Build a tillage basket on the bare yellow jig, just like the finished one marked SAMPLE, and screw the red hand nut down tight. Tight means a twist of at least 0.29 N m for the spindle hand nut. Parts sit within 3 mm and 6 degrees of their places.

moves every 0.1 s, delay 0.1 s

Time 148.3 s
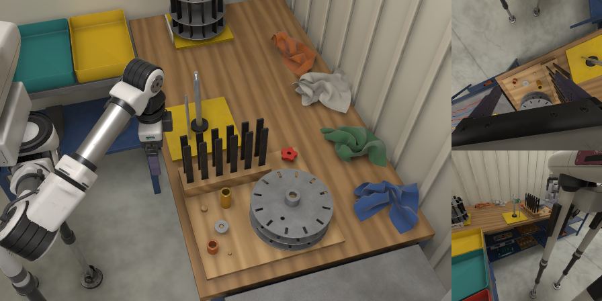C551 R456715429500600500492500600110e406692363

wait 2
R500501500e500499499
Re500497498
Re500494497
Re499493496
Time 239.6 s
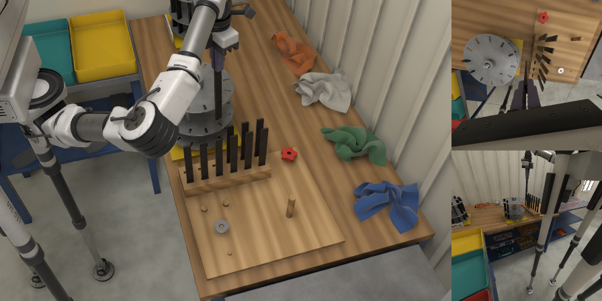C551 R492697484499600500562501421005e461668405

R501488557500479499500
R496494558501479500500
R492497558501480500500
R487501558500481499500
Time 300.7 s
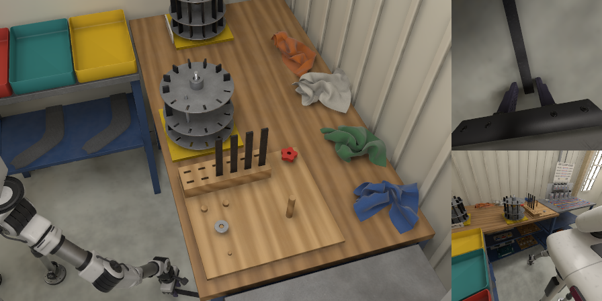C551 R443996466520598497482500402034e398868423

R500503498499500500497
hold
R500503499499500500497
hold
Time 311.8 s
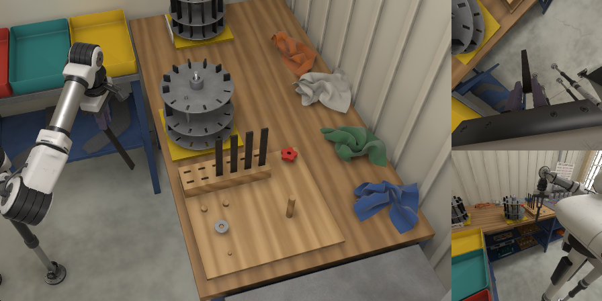C551 R414738474500600500482500402019e390712394

R500478500e500479500
R500478500e500479500
R500478500e500479500
R500479500e500479500
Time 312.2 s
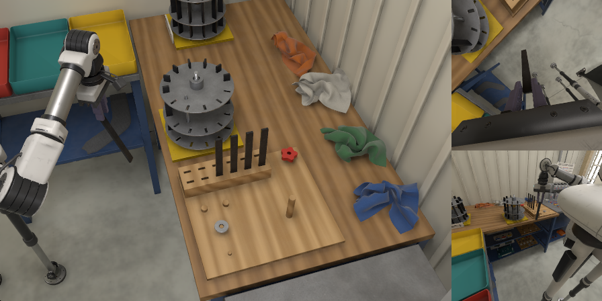C551 R414728474500600500482500402019e390703394

R500479500e500478500
R500479500e500478499
R500477500e500477500
R500477500e500478500
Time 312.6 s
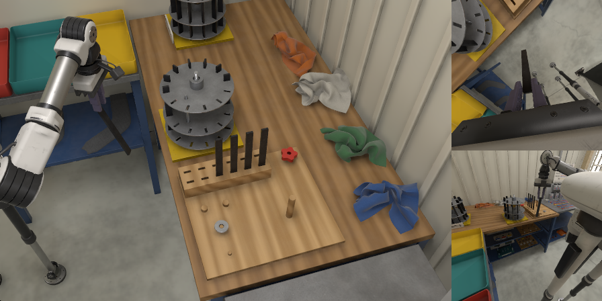C551 R414720474500600500482500402019e390695394

R500476500e499478500
R500478500e499479500
R500479500e499479500
R500481500e500480499
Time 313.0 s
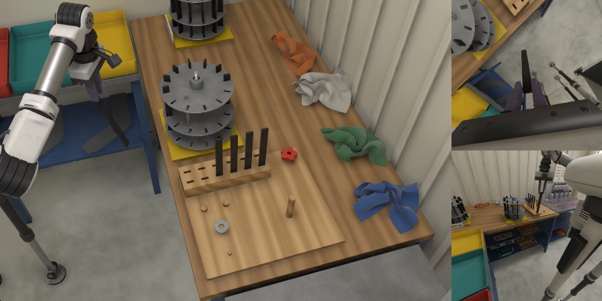C551 R414710474500600500482500402019e390686394

R500479500e500479499
R500478500e500479499
R500478500e500478500
R500478500e500478500
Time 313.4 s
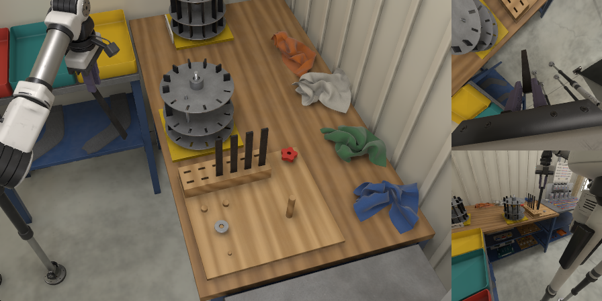C551 R414702474500600500482500402019e390677394

R500478500e500478500
R500476500e500478500
R500477500e500478500
R500478500e500478500
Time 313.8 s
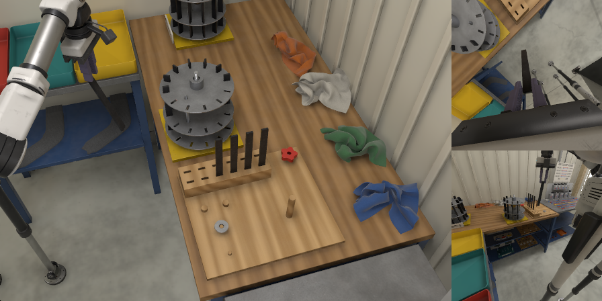C551 R414695474500600500482500402019e390668394

R500478500e499478499
R500479500e500478499
R499481500e500479498
R500485500e501482498
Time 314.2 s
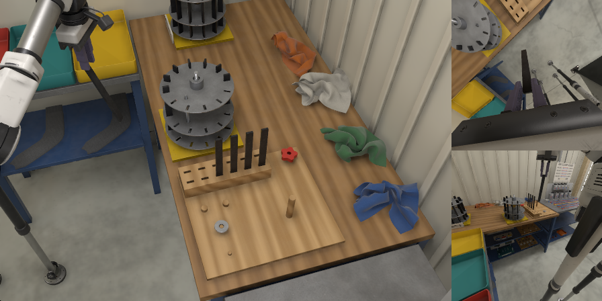C551 R414685474500600500482500402019e390659394

R500488500e500487499
R500492500e500492500
R499495500e499496500
R500497500
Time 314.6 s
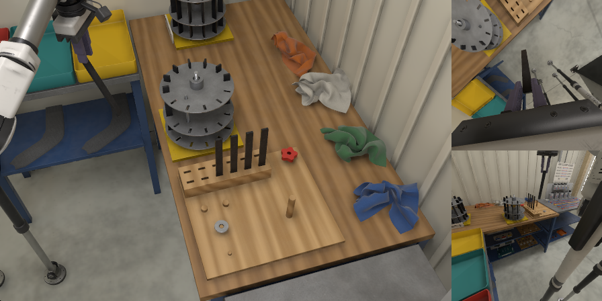C551 R414680474500600500482500402019e390654394

hold
hold
hold
B504500500
B515500500
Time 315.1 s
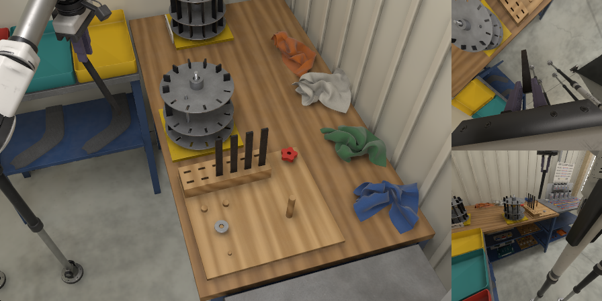C551 R414679474500600500482500402019e390654394

B529500499
B543500499
B554499499
B562499499
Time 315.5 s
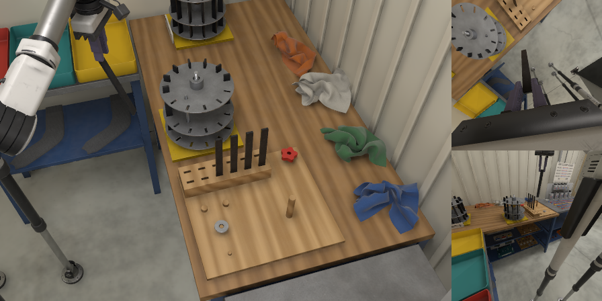C551 R423679475500600500481500402019e400653394

B565499499
B565500499
B561499499
B554499499
